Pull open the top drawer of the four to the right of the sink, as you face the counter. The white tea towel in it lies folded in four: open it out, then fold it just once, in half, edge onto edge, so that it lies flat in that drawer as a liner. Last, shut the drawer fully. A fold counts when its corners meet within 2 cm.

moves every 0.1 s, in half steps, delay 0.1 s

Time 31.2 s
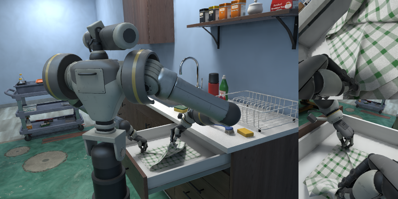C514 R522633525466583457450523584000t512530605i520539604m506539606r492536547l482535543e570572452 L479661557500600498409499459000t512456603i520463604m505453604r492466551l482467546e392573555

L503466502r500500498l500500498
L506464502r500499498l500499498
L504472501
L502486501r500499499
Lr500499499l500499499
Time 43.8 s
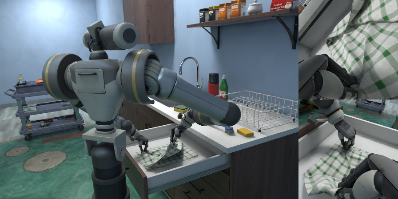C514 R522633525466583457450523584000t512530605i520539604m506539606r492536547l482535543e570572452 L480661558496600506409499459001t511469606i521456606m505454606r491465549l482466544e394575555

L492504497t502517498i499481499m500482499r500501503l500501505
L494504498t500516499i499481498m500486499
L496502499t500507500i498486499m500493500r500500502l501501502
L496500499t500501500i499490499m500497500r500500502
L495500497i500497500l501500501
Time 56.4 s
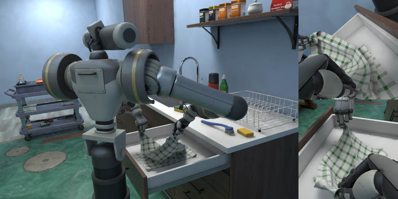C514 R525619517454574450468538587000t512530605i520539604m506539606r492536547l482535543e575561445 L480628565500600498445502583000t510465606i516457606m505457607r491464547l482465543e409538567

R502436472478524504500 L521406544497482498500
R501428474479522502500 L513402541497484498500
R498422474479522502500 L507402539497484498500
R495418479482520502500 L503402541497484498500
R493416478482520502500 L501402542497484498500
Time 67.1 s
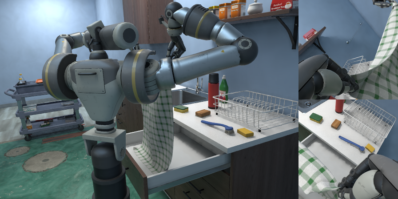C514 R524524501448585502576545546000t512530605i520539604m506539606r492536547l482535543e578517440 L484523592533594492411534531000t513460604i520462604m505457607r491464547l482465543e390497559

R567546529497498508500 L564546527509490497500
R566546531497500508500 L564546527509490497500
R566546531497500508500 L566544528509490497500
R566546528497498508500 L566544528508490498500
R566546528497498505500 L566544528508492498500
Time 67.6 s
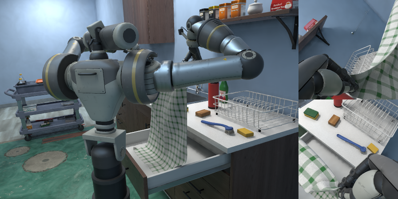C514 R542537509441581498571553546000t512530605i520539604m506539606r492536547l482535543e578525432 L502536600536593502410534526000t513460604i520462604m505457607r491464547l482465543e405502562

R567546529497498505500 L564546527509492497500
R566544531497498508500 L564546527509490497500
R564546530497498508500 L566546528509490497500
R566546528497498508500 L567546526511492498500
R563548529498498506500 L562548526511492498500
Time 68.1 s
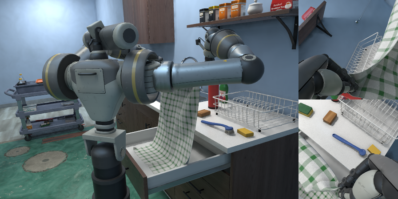C514 R561549517436576494566559546000t512530605i520539604m506539606r492536547l482535543e578528433 L520549608537592513408534521000t513460604i520462604m505457607r491464547l482465543e423511563

R547556523505490503500 L547554520511492498500
R530562513513482502500 L531562512514494497500
R514564505519478501500 L514566505517498497500
R504568501523476499500 L504568498518500498500
R500568500524474497500 L498570499518500498500
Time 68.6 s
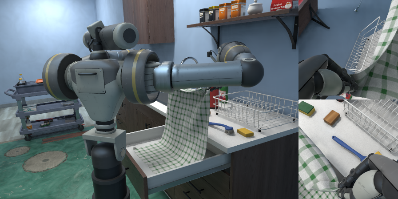C514 R570566521434575492557556561000t512530605i520539604m506539606r492536547l482535543e578531430 L530565612538589526408533522000t513460604i520462604m505457607r491464547l482465543e429522564

R497568501523474499500 L498570499517500497500
R500566500523476499500 L499568497516500499500
R500562500521478498500 L499562497516500499500
R501548498516482499500 L498550499513500499500
R500532500510486500500 L500536500508500498500
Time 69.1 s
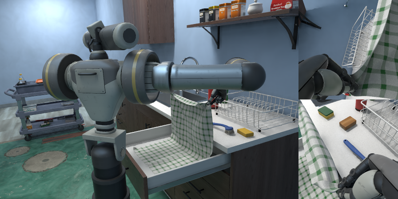C514 R570584521438578493541540582000t512530605i520539604m506539606r492536547l482535543e577533427 L530583612539583539409531526000t513460604i520462604m505458607r491464547l482465543e427532565

R500518500506492499500 L500516500
L500504500
hold
hold
hold
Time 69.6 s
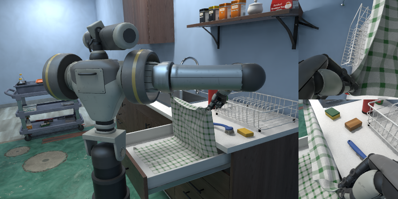C514 R570587521438578493537537585000t512530605i520539604m506539606r492536547l482535543e577533427 L530586612540582542409531527000t513460604i520462604m505458607r491464547l482465543e427534565

hold
hold
hold
hold
hold
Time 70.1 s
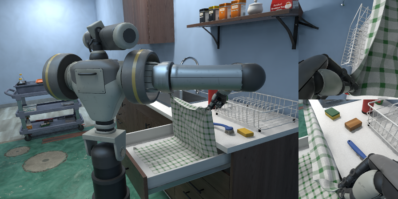C514 R570587521438578493537537585000t512530605i520539604m506539606r492536547l482535543e577533427 L530586612540582541409531527000t513460604i520462604m505458607r491464547l482465543e427534565

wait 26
R491484496494506501500 L489484498497500501500
R478466492489514502500 L479466495492500502500
R469448488484520501500 L468446493487500501500
R463438487480524501500 L462438491484500501500
R460434487477526501500 L460432492483500503500
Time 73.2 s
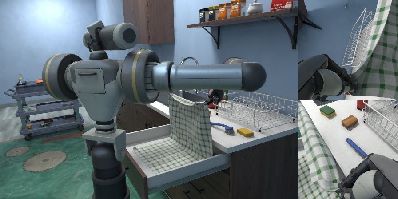C514 R564576519437577493548546574000t512530605i520539604m506539606r492536547l482535543e576531425 L523576610539586534408532524000t513460604i520462604m505457607r491464547l482465543e421524566

R460434487476526503500 L458432491483500503500
R457430485477526501500 L456430489482500502500
R454428483480524501500 L453428487483502503500
R452430482484520499500 L451428486486504503500
R450432480489514498500 L450430485487504501500
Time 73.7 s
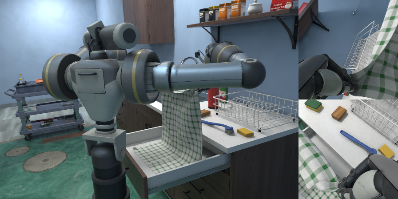C514 R552557514435575494563559551000t512530605i520539604m506539606r492536547l482535543e577529428 L511557606537591520408533520000t513459604i520462604m505457607r491464547l482465543e409509565

R448432481495510497500 L448434484487506501500
R445434481496506495500 L446434483489508502500
R445436481499504494500e504480522 L446436483491508503500e475482495
R446436480502502494500 L446438480491510503500e461470486
R444436479503502492500 L443438480492508502500e459466482
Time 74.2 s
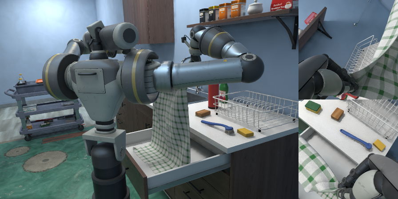C514 R537539509439579497569556546000t512530605i520539604m506539606r492536547l482535543e578525434 L496539601536593508409533524000t513459604i520462604m505457607r491464547l482465543e396501561

R444438479503502492500 L445436481492508502500
R444436479505502493500 L446438483492508502500
R448438481503502495500 L449440482492508502500
R455450484501500496500 L458450483493508503500
R467464487501500496500 L468462490496506502500
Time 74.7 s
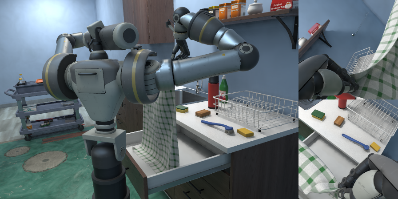C514 R523523504444583500574550546000t512530605i520539604m506539606r492536547l482535543e579516445 L482523596535594499410534528000t513459604i520462604m505457607r491464547l482465543e387495557

R485482494 L483480496
R497494498
L501500498499500502500
hold
hold
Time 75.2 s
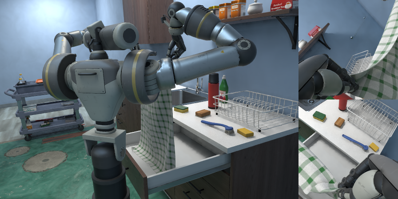C514 R521521503445583500574549546000t512530605i520539604m506539606r492536547l482535543e578514447 L480520595534594498410533528000t513459604i520462604m505457607r491464547l482465543e385494556

L499500502
R499498502 L499494502
R497496505 L499480504
R498494506 L498468506
R498494506 L497466505
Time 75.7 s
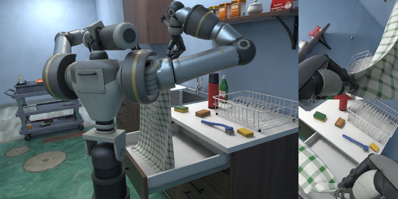C514 R520520504445583500574549546000t512530605i520539604m505539606r492536547l482535543e578514448 L479516596534594498410533528000t513459604i520462604m505457607r491464547l482465543e387492556

R498494506 L498468503
R497494505 L499470504
R498496503 L499476504
L499488502
hold
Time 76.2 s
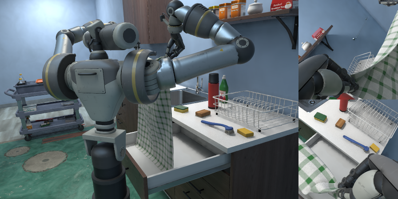C514 R520519505445583500574549546000t512530605i520539604m505539606r492536547l482535543e578513450 L479510597534594498410533528000t513459604i520462604m505457607r491464547l482465543e389490555

hold
hold
hold
hold
hold
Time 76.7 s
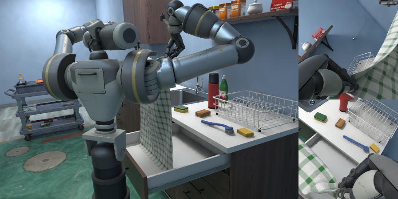C514 R520519505445583500574549546000t512530605i520539604m505539605r492536547l482535543e578513450 L479510597534594498410533528000t513459604i520462604m505457607r491464547l482465543e389490555

hold
hold
hold
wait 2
R498496499 L498498499
R491482492 L491484492
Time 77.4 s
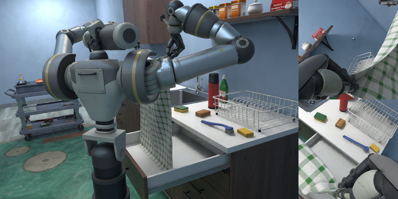C514 R520518505445583500574549546000t512530605i520539604m505539605r492536547l482535543e578513450 L479510597534594498410533528000t513459604i520462604m505457607r491464547l482465543e388490555

R482468483 L482470483
R470466477 L470466477498502499500
R462472474501502498500 L461472476497504501500
R454482475501502496500 L454484478494504501500
R448490477501502496500e484458520 L450490478494504501500
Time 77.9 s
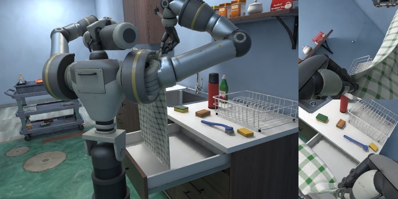C514 R511511499446584502575547546000t512530605i520539604m505539605r492536547l482535543e576505455 L470502591534594495411534529000t513459604i520462604m505457607r491464547l482465543e381488551

R445494477502500494500 L447496478494506501500
R450498478503500495500 L450498478494506501500
R465510483 L464508485496506502500
R484522491501500498500 L485522494496504502500m498517490
R504528501498500499500 L506530502
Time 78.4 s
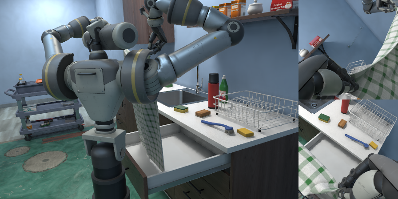C514 R500513494450586504577543546000t512530605i520539604m505539605r492536547l482535543e572497458 L459504586533594490412534532000t513459604i520462604m505457607r491464547l482465543e372491549

R520528509 L519530508500498500500
R533528515498500503500 L530528513506496499500
R541528518498498506500 L540526516506494499500
R549530521498498506500 L550528520506494499500
R555532523498498506500 L555532523508494498500e533500513
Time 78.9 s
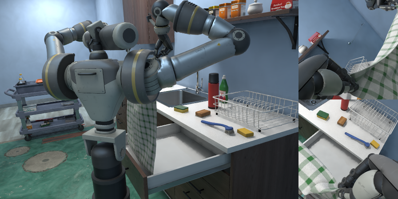C514 R509521498447585502575547546000t512530605i520539604m505539605r492536547l482535543e577508452 L468512590533594494411534530000t513459604i520462604m506457607r491464547l482465543e377492552

R560536526497498508500 L558536525508492498500e539498514
R566540528497498508500 L564538527507492497500
R570544529497500505500 L567544529509492497500
R571546531497500505500 L569546530509492497500
R569544533498498506500 L569544530508492498500
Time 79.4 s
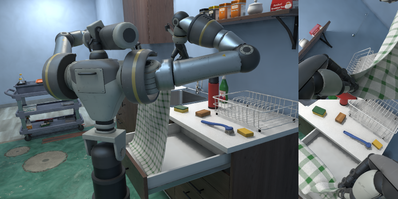C514 R527532506441581498571553546000t512530605i520539604m505539605r492536547l482535543e579521440 L486523598536593503409533526000t513459604i520462604m506457607r491464547l482465543e390494557

R571546531498498506500 L570544529508492498500
R570548529498498506500 L570546529507492497500
R567550529498498506500 L567550529507492497500
R564552530497500505500 L564554527507492497500
R563554529498500503500 L562554526507494497500
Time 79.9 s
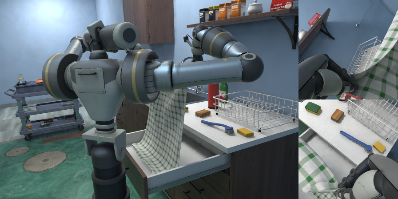C514 R546545514436577495567559546000t512530605i520539604m505539605r492536547l482535543e578527434 L505537606536592512408533521000t513459604i520462604m505457607r491464547l482465543e406501562

R561558527501500503500 L561556527506496499500
R560560526501500503500 L560560526506496499500
R560560526498500503500 L559562524506496499500
R557562527499498502500 L556562524504496498500
R550564522504492501500 L550564522507496497500
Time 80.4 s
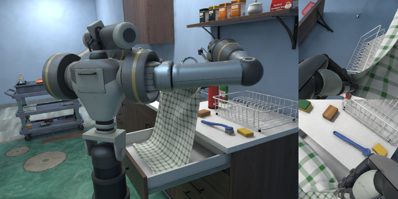C514 R563562522434575493564561546000t512530605i520539604m505539605r492536547l482535543e579530435 L522553613537591517408534520000t513459604i520462604m505457607r491464547l482465543e425514564

R539566517512486501500 L540566516511496498500
R524562511517480500500 L523562509516498499500
R509558504521476498500 L511558502518500498500
R502554501524474497500 L502556501518500498500
R500552500524472500500 L498554499518500498500
